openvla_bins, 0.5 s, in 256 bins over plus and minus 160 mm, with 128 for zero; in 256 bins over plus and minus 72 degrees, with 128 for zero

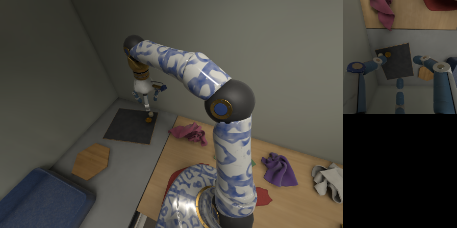R -116 -57 570, 0 61 79, -77 50 -40, 67, tips 0 -41 147, 36 21 146, -36 21 146. Base. Head 20 52. Camera 1607, 0 -62 -79

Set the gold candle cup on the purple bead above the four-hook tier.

117 141 184 128 131 132 121 128 128 128 128 128 128 128 128 128 128 128 128 128 128
